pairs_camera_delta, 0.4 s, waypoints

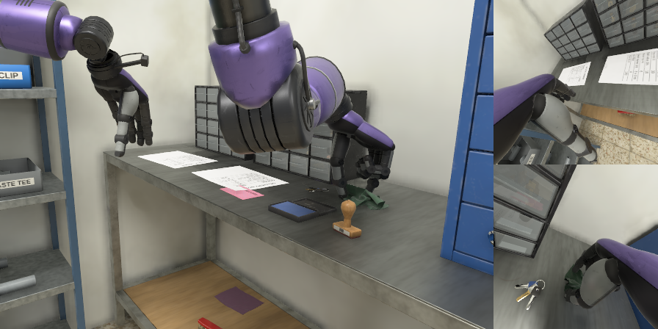R 315 72 1082, -2 98 22, 96 -4 27, 34, tips 26 41 217, 33 127 219, 5 75 130, -18 70 116, -37 68 104. L -351 -64 1174, -1 98 22, -11 21 -97, 168, tips 26 19 216, 37 -182 218, 7 -183 219, -22 -184 213, -49 -181 180. Camera 1207, 1 -98 -22

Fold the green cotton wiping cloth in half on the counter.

R: position x=-1 y=+6 z=+0 rotation rx=-0.2 ry=+0.0 rz=+0.2 thumb thumb_x=+0 thumb_y=+1 thumb_z=+0 index index_x=-5 index_y=+1 index_z=+0 middle middle_x=+4 middle_y=+1 middle_z=+1 ring ring_x=+0 ring_y=+0 ring_z=+0 little little_x=+0 little_y=+0 little_z=+0 | L: position x=+0 y=+0 z=+0
